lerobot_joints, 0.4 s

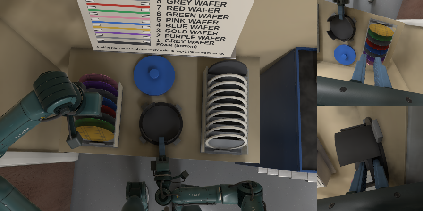R joints 27 15 -99 103 -55 -90 5, 363 23 868, 98 10 -17, -17 -2 -99, 16. L joints 119 46 -82 96 -64 115 -121, 407 218 1264, -1 -1 -100, -1 100 -1, 16. Torso joints 447. Base. Camera 309 29 1957, 17 1 -98, 6 -100 0
{"right_j1.pos": 27.5, "right_j2.pos": 15.4, "right_j3.pos": -99.1, "right_j4.pos": 103.5, "right_j5.pos": -55.3, "right_j6.pos": -90.5, "right_j7.pos": 5.3, "right_grip.pos": 14, "left_j1.pos": 119.3, "left_j2.pos": 45.7, "left_j3.pos": -82.3, "left_j4.pos": 96.1, "left_j5.pos": -63.8, "left_j6.pos": 114.8, "left_j7.pos": -121.3, "left_grip.pos": 15, "t1.pos": 446.6, "forward.pos": 0.0, "left.pos": 0.0, "turn_left.pos": 0.0}

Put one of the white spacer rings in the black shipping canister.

{"right_j1.pos": 27.9, "right_j2.pos": 16.4, "right_j3.pos": -92.6, "right_j4.pos": 117.2, "right_j5.pos": -34.8, "right_j6.pos": -94.4, "right_j7.pos": -7.8, "right_grip.pos": 14, "left_j1.pos": 121.0, "left_j2.pos": 50.5, "left_j3.pos": -90.6, "left_j4.pos": 96.5, "left_j5.pos": -60.5, "left_j6.pos": 107.7, "left_j7.pos": -119.8, "left_grip.pos": 15, "t1.pos": 447.0, "forward.pos": 0.2, "left.pos": 0.0, "turn_left.pos": 0.0}
